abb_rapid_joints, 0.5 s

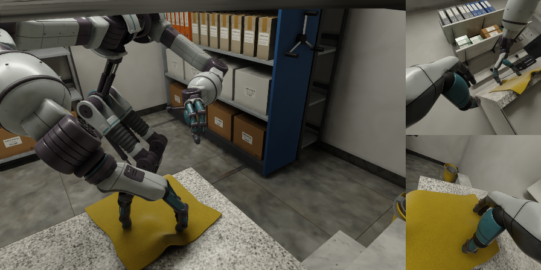R joints 81 104 -79 77 -38 42 118, 467 -876 883, 1 0 -100, 98 18 1, 101, tips 21 -1 154, 30 121 155, 6 120 155. L joints 87 -6 -92 93 -37 -28 92, 510 -553 937, 30 -79 -53, -18 50 -85, 40, tips 21 -28 153, 30 -88 155, 6 -88 154. Torso joints 408. Camera 670 -1273 1339, -17 86 -48, 98 18 -3
T_ROB_R: MoveAbsJ [81.5,104.3,-79.2,76.7,-38.2,42.3,118.1], vmax, fine, tool0;
T_ROB_R: g_MoveTo 101.1;
T_ROB_R: Set_thumb [21.0,-0.9,154.0];
T_ROB_R: Set_index [30.1,120.7,154.8];
T_ROB_R: Set_middle [6.2,120.5,154.8];
T_ROB_L: MoveAbsJ [86.6,-5.6,-91.6,92.7,-36.7,-28.2,92.0], vmax, fine, tool0;
T_ROB_L: g_MoveTo 40.0;
T_ROB_L: Set_thumb [21.4,-27.6,153.4];
T_ROB_L: Set_index [29.7,-88.1,154.6];
T_ROB_L: Set_middle [6.0,-88.0,154.5];
Set_torso [408.3];

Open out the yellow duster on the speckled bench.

T_ROB_R: MoveAbsJ [77.7,106.0,-77.8,81.4,-40.9,34.4,127.7], vmax, fine, tool0;
T_ROB_R: g_MoveTo 103.9;
T_ROB_R: Set_thumb [21.4,-3.1,153.7];
T_ROB_R: Set_index [30.1,121.1,154.7];
T_ROB_R: Set_middle [6.2,121.9,154.9];
T_ROB_L: MoveAbsJ [86.5,-5.7,-91.5,92.5,-36.7,-28.1,92.0], vmax, fine, tool0;
T_ROB_L: Set_thumb [21.2,-27.4,153.5];
T_ROB_L: Set_index [29.7,-87.5,154.8];
